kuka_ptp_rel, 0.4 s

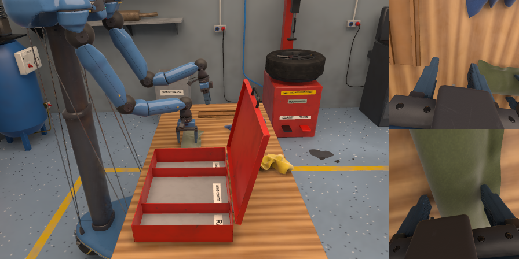R joints -31 17 68 0 -85 -59, 466 19 21, 0 0 -100, 100 2 0, 86. L joints 5 19 91 1 -100 -8, 578 258 164, 17 -1 -99, -5 -100 0, 50. Torso joints 832. Base. Camera 638 -1436 834, -8 89 -45, 100 7 -4

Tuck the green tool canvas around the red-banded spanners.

R: PTP_REL {A1 0.01, A2 0.08, A3 -0.59, A4 0.00, A5 0.52, A6 -0.01}
